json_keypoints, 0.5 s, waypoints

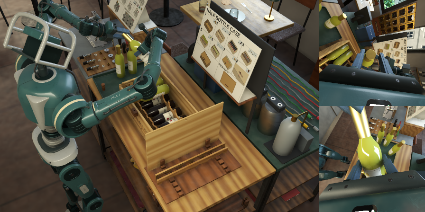R 534 25 411, -8 66 -75, 93 32 18, 57. L 494 99 483, 89 -16 -44, 29 -55 79, 40. Base. Camera -240 -1199 1483, 41 56 -72, 81 -59 0
{"right": {"points": [544.1, -53.9, 500.5, 498.5, 12.6, 403.7, 569.8, 37.5, 417.7]}, "left": {"points": [387.4, 118.1, 535.7, 502.4, 82.3, 507.0, 485.0, 115.2, 459.5]}, "base": [0.0, 0.0, 0.000]}

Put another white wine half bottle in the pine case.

{"right": {"points": [547.8, -64.7, 495.0, 507.0, 1.3, 397.4, 569.2, 23.9, 409.9]}, "left": {"points": [376.6, 123.4, 537.1, 493.6, 84.4, 512.7, 471.1, 126.1, 454.3]}, "base": [0.1, 0.1, 0.000]}
